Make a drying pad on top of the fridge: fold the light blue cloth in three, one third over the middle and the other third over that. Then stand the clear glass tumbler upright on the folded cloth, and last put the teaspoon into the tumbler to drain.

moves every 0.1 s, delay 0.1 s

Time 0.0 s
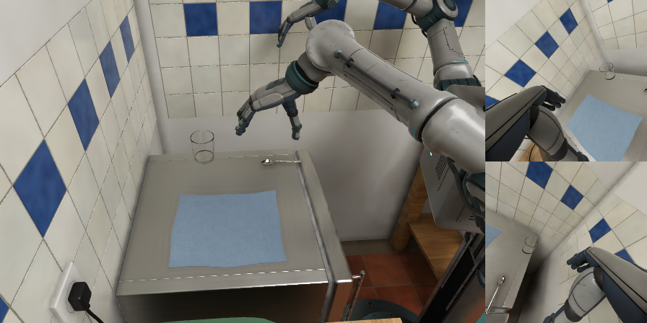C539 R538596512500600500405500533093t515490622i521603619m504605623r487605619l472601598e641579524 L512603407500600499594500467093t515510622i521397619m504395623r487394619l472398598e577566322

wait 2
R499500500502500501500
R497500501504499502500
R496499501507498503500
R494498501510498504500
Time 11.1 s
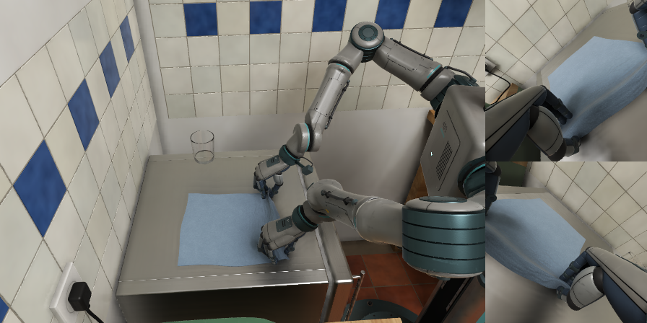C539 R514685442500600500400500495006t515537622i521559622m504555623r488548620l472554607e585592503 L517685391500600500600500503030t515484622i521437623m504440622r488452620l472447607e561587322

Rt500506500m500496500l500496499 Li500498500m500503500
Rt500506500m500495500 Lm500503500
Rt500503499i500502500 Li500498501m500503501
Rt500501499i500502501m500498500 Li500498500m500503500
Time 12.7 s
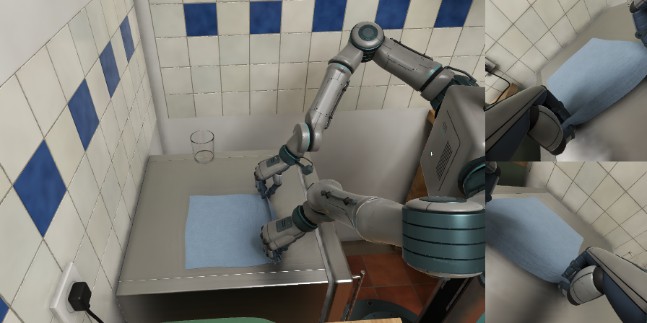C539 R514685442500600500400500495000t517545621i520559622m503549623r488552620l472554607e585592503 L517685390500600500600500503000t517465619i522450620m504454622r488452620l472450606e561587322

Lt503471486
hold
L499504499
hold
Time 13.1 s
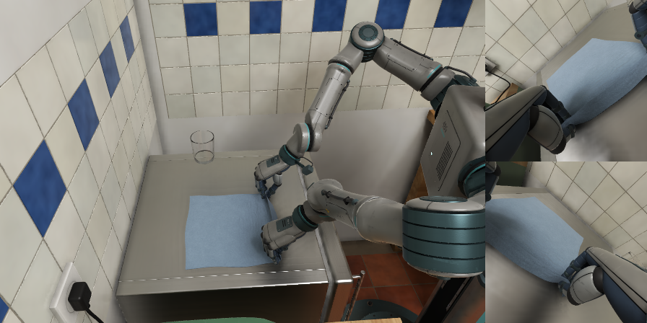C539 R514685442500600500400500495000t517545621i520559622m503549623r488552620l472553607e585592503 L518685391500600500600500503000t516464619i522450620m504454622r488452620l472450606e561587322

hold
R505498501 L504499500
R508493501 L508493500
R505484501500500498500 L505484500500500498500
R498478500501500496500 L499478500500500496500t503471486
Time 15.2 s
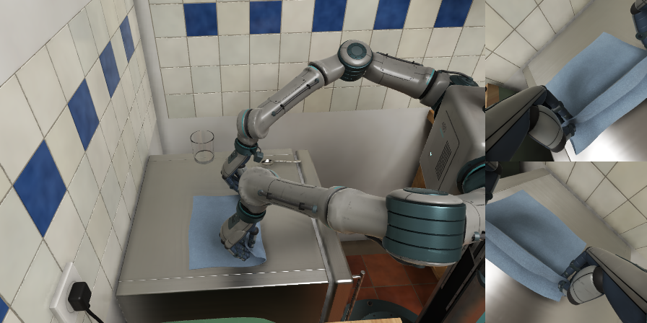C539 R496677441535594502406535495000t517546621i520560622m503549623r488552620l472553607e573599486 L499678389534594502594465502000t517463620i522449620m504452623r488452620l472450606e557588327

hold
hold
hold
Rt503526484i500487496m502492496r500501500l500501500 Lt502475487i497516492m501508495r500498500l500499501
Rt500509494i500495499m501503499r500507500l500506501 Lt500488495i499504498m500495499r499491501l499493502
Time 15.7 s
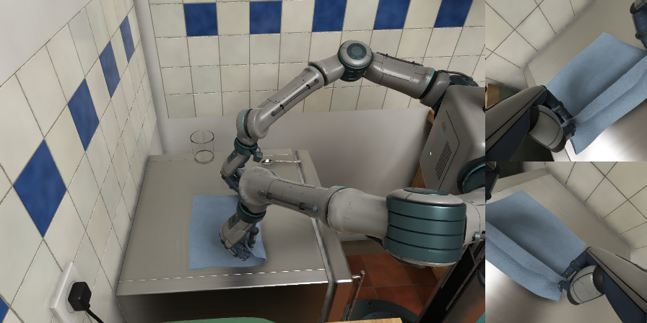C539 R495677441535594502406535495000t517546621i520560622m503549623r488552620l472553607e573599486 L499678389534594502594466502000t517463620i522449620m504452623r488452620l472450606e557588327

Rt498489500i500504501m501511500r499517501l500511501 Lt499504501i499489502m500485500r500485501l501488502
Rt497481502i500507501m500521502r500512500l499515501 Lt498510503i500484503m501482500r499485500l501484501
Rt496478502i500507500m501518500l500512500 Lt498513503i498483502m502485499r501487499l500487500
Rt498486501i500505500m501510499r500504499l501507500 Lt499509502i499491501l501494500
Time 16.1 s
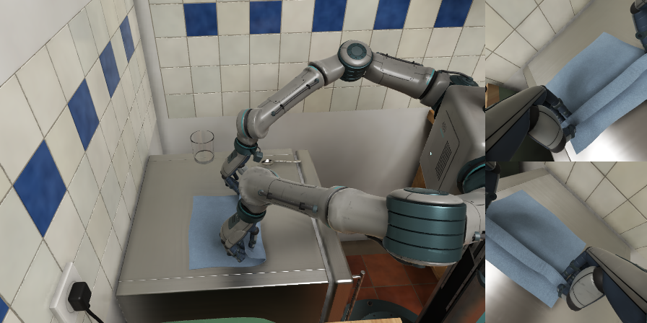C539 R495677441535594502406535495014t516535621i521565623m504564624r487565620l471565608e573599486 L499678389534594502594466502016t516467621i522437622m503437623r487438620l472436608e557588327

Rt500495500m500502499l501504500 Lm501497500l500496500
Rm500499500l501501500 Li500501500r500498500
Rr500501500 Ll500498500
Rt500501500 Lt500499500
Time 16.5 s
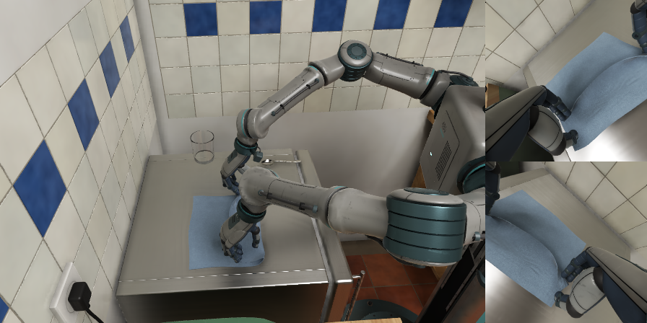C539 R495677441535594502406535495027t515526622i521568623m504569623r487568620l472571608e573599486 L499678389534594502594466502027t515474622i521432623m504432623r488432620l472431608e557588327

hold
hold
hold
hold
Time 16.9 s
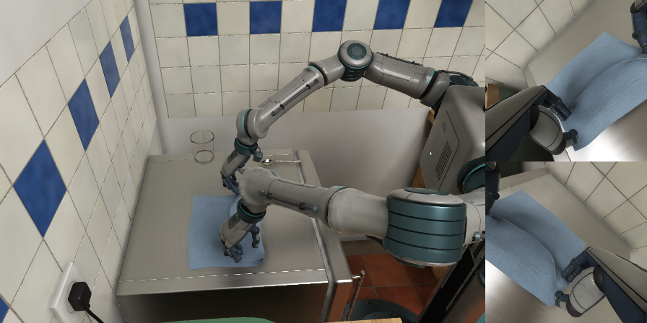C539 R495677441535594502406535495026t515527622i521568623m504568623r487568620l473570608e573599486 L499678389534594502594466502026t515473622i521432623m504432623r488431620l473430608e557588327

hold
hold
hold
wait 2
R501500499500500503500t500488500i500512500m500512500r500511500l500509499 L500500500500500503500t500512500i500488500m500488500r500489500l500488498
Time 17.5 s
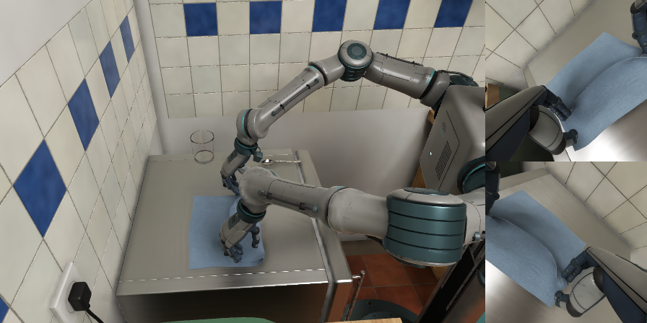C539 R495677441535594502406535495026t515527622i521568623m504568623r487568620l473570608e573599486 L499678389534594502594466502026t515473622i521432623m504432623r488431620l473430608e557588327

R502500498500500505500 L501500500499500505500
R504500497499499508500r500510500l500509499 L503499500499500508500r500490500
R504501495499498511500l500506499 L504499500499501510500
R504502495499498513500e507490510 L504500500499501513500l500499500
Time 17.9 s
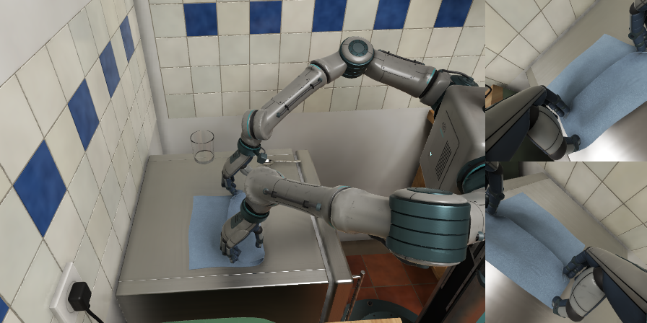C539 R496678440528596502404528494048t515517622i521579623m504579623r487579620l473579607e574596488 L499678389528596501596472503048t515483622i521421623m504421623r488421620l472419606e558587326

R503502495499498515500e507491510 L502502500499502515500
R501504496498497516500e508489508 L501503501500503516500
R500504495498497516500e505492504 L499504501500503517500
R494503496498497513500 L493504500500503514500
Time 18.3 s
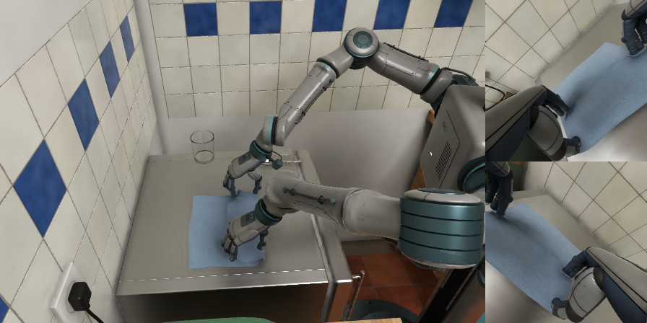C539 R496679438503600500401503490050t515515622i521580623m504580623r487580620l473582606e578591492 L499679389503600500600497499050t515485622i521420623m504420623r488420620l472418606e560586323

R486503497498497509500 L486503500500503509500
R478503498499497505500 L478503499500502505500
R472503499500497503500 L473502499500502502500
R470501499500498501500 L471501498500503501500e493508505
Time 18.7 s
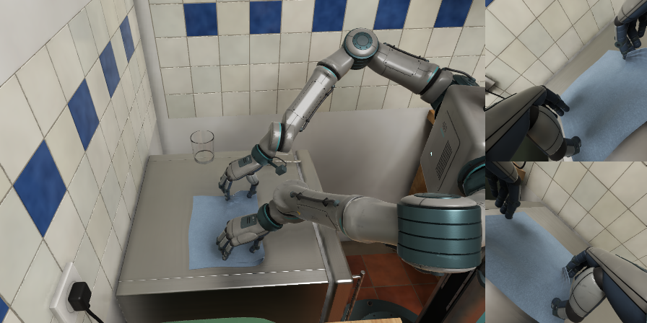C539 R489680437491600498401491485050t515515622i521580623m504580623r487580620l473582606e576595490 L492680389491600500599509495050t515485622i521420623m504420623r488420620l472418606e558588325

R470499500500497500500 L470499498500503500500e494508504
R466493500501495497500 L467494495500505496500
R462487502502493494500 L464488494499508493500
R465485502502492493500 L466486495499508493500
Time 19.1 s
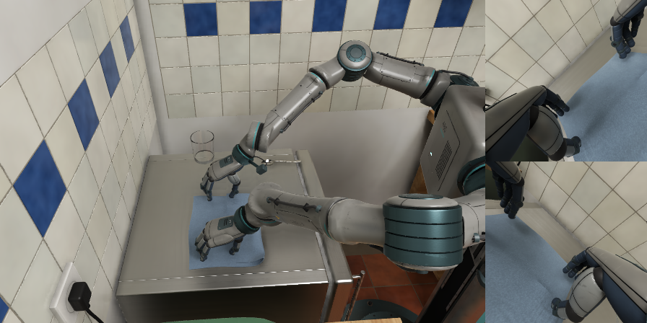C539 R477679437493600499402493481050t515515622i521580623m504580623r487580620l473582606e572600485 L480679388494600500599506490050t515485622i521420623m504420623r488420620l472418606e556590327

R472488503502493494500 L472488496500506494500
R484492502501495496500 L484493497500504496500
hold
hold
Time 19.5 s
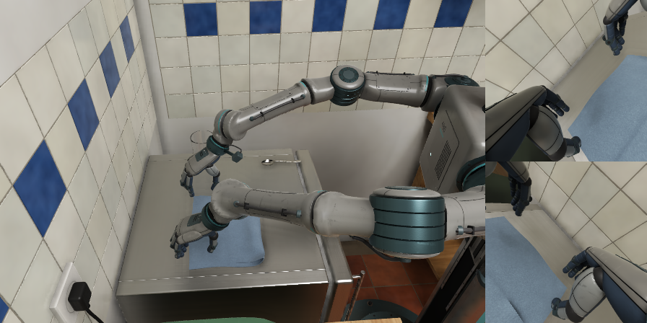C539 R465674437504600500404504471050t515515622i521580623m504580623r487580620l473582606e568613473 L468675386503600500598497480050t515485622i521420623m504420623r488420620l472418606e553591331

R500499502
hold
L500500500
R499505500 L500504499
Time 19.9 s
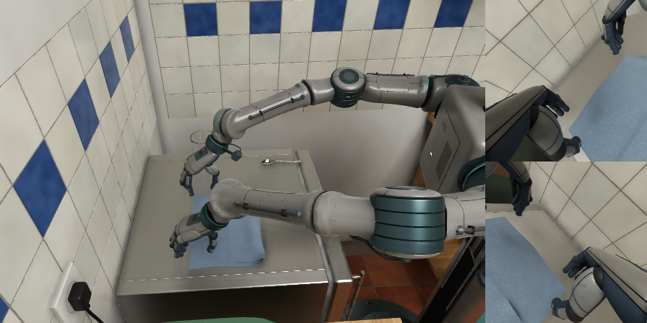C539 R465674438503600501404503471050t515515622i521580623m504580623r487580620l473582606e568612473 L468675387503600500598497480050t515485622i521420623m504420623r488420620l472418606e553591331

R497516502 L501516500
R496524502500499500500 L502525500
R496526501 L501525500
R498520501 L500519499
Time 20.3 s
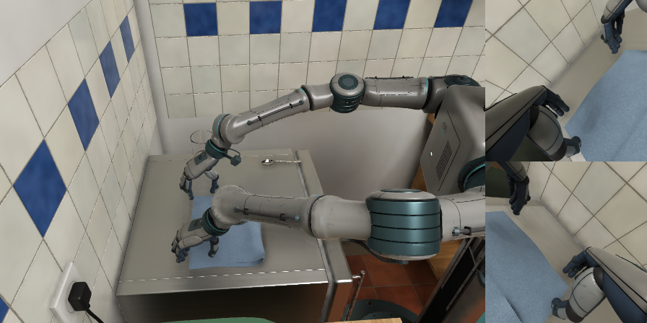C539 R464681438503600501405503470050t515515622i521580623m504580623r487580620l473582606e567619469 L469682387503600499598497480050t515485622i521420623m504420623r488420620l472418606e552594332

R500511500 L500511499
R501505500 L501505500
R500504500 L501504500500500499500
hold
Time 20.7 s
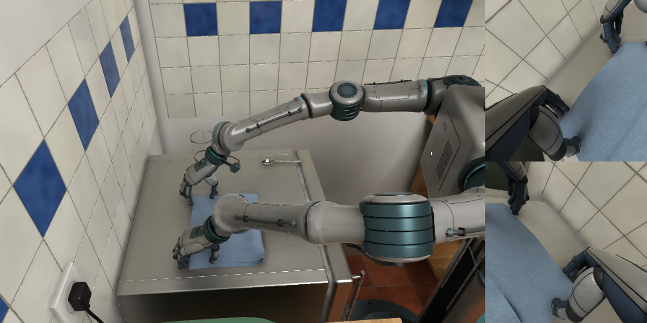C539 R464684438502600501405502470050t515515622i521580623m504581623r487580620l473582606e567620468 L469685386502600500598498480050t515484622i521420623m504419623r488420620l472418606e551596333

Lt500501500m500501500
L500504500
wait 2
Rt500504500i500494500m500496500r500495500l500495501 Lt500496500i500506500m500505500r500505500l500501500
hold
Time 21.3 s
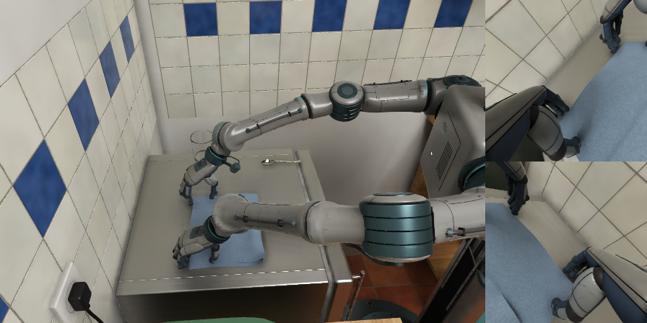C539 R464685438502600501405502470050t515515622i521580623m504580623r487580620l473582606e567620468 L469685386502600500598498480050t515485622i521420623m504420623r488420620l472418606e551596333

Rr500494500 Lt500496500r500506500
Ri500496500m500496500r500494500l500495501 Lt500497500i500504500m500504500r500506500l500505501
Rt500502500i500496500m500496500r500494500l500495501 Li500504500m500504500r500506500l500515502
R501504501t500498500i500496500m500496500r500494500 Lt500502500i500504500m500504500r500506500
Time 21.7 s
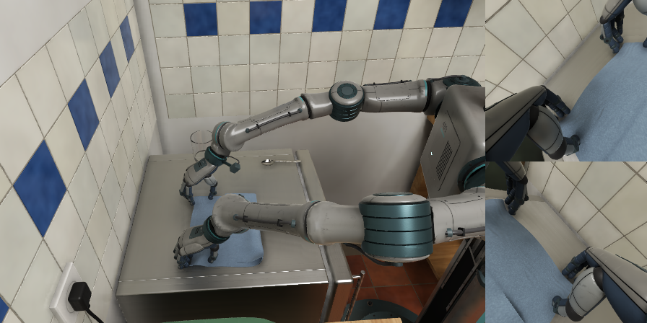C539 R463685438502600501405502470042t515518622i521574623m504577623r487573620l472576607e567620468 L469685387502600500598498480042t515482622i521427623m504423623r488427620l472421607e551596333

Rt500497500i500496500m500496500r500494500l500496500 Li500504500m500504500r500506500
Ri500496500m500496500r500494500 Li500504500m500504500r500506500l500501500
Ri500496500m500496500r500494500l500497500 Li500504500m500504500r500506500
Ri500496500m500501500r500494500l500495500 Li500505500m500499500r500506500l500510499
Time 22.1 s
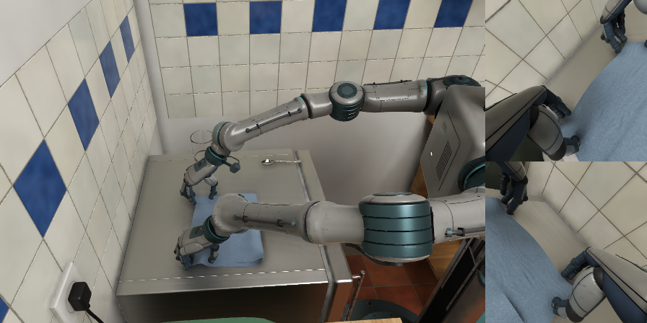C539 R463685438502600501405502470040t515516622i521569623m504574622r487564620l472571608e567620468 L469685387502600500598498480039t515483622i521432623m504427622r488435620l472432608e551596333

Ri500496500r500494500l500494500 Li500505500r500506500l500501500
Ri500495500r500494500 Li500505499r500506500
Ri500495500r500494500l500495500 Li500506499r500506500l501506499
R500504500i500494499r500494500l500495500 Lr500506500
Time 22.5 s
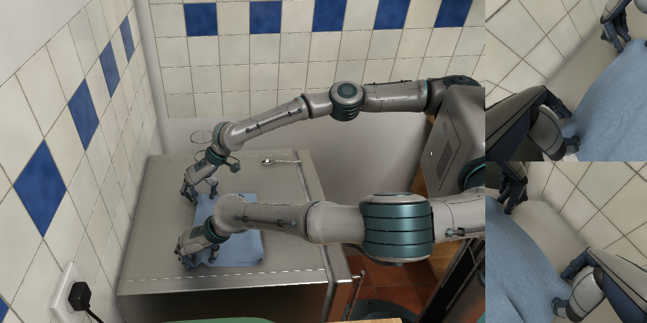C539 R464685438502600501405502470039t515516622i521565623m504575622r487558620l472565608e567620468 L469685387503600500598497480037t515483622i521437623m504426622r488442620l472435608e551596333

Ri500495499r500494500l500495500 L500504499i500502500r500506499
Ri500496499r500494500l500495500 Li500501500r500506499l500503500
Ri500499500r500494499l500495500 Li500501500r500506500
Rm500502501l500495499 Li500503499l500501500
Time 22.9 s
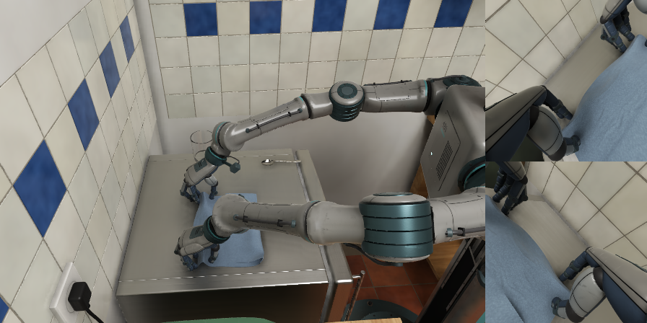C539 R464685438502600501405502470036t515516622i521559622m504575622r487550620l472558608e567620467 L469685386503600500598497480035t515483622i521440622m504426622r487450619l472444607e551596333

R500505500l500495499 Li500504499l500504499
Ri500497499l500495499 Ll500505499
R500504500i500496499l500499500 Li500498501
Ll500503499
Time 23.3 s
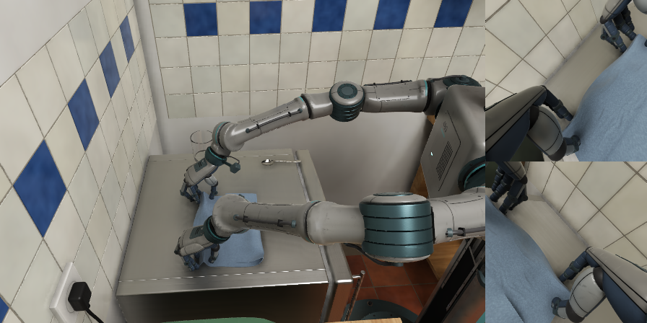C539 R464685438502600501405502470035t515516622i521558622m504575622r487548619l472553607e567620467 L469685386503600500598497480033t515483622i521444621m504426622r488452620l472448607e551596333

Ri500502501l500497499 L500505500i500498501
Li500503499l500501500
Ri500499500 L500504500i500504499m500498501
Ri500496499
Li500498501
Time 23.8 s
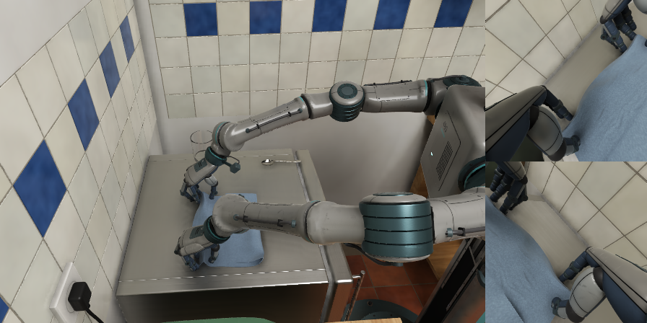C539 R464685438502600501405502470036t515516622i521558622m504575622r487548619l472550606e567620467 L469685387503600500598497480033t515483622i521443621m504426622r488452620l472450606e551596333

Ri500496499
Ri500496499 Li500502499
Ri500496499 Li500504499
Ri500496499 Li500503499
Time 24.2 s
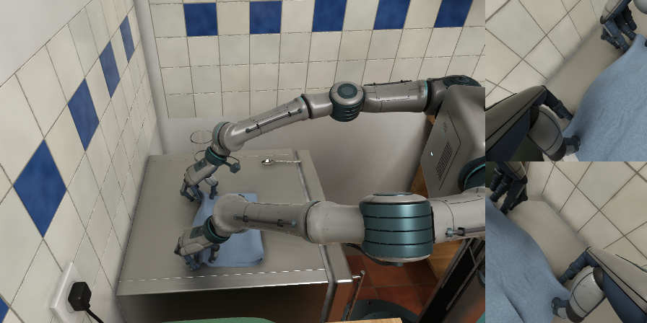C539 R464685438502600501405502470033t515516622i521552620m504574622r487548619l472550606e567620467 L469685387502600500598498480033t515483622i521444621m504426622r488452620l472450606e551596333

Rt500505500i500499500m500500501r500510501l500507502 Li500496501
Rt501519496i499493497m500496499r500511500l501511502 Li500502500
Rt503532491i499486494m500492499r501509500l501509502 Li500496501
Rt504535487i498482491m500488497r501500500l501502500
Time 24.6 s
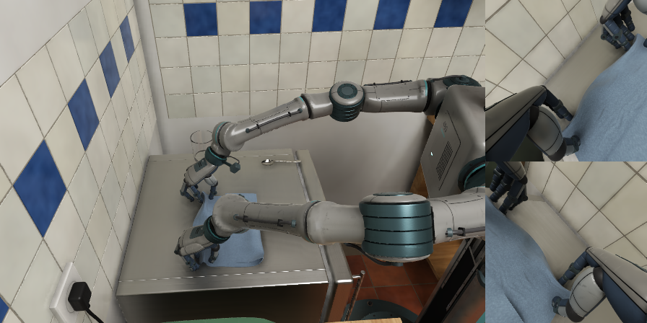C539 R464685438502600501405502470026t515521621i521549619m504574622r487554620l472555607e567620467 L469685387502600500598498480034t515483622i521443621m504426622r488452620l472450606e551596333

Rm500488498r500496500l500496499 Li500503499
Rt503526489m500490499r500494500l500494499 Li500504499
R500503500t503527488m500493499r500494500l500494499 L500503499
Rt504527488m500495500r500494500l500495499 Li500502499
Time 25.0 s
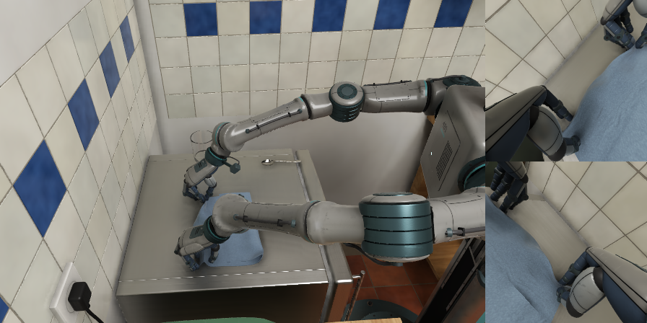C539 R464685438503600501405503470005t515534619i521546618m504561620r487554619l472555607e567621467 L469685387502600500598498480033t515483622i521445621m504426622r488452620l472450606e551596333

R500504500t504528487m500495500 L500504500i500503499
Rm500496500
Rt505528486m500496499 Li500499500
R499504500 Li500501500
